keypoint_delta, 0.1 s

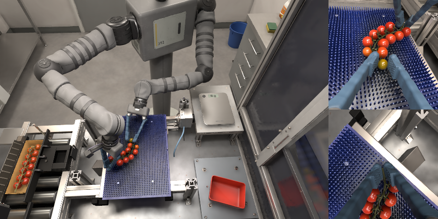R -242 850 300, -20 94 -28, -81 0 59, 3. L -155 847 430, -23 49 -84, -97 0 26, 18. Camera 1033, 0 82 58, 100 0 0

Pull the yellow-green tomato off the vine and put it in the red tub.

R500500500496500503504500498 L503497504506501499494501502
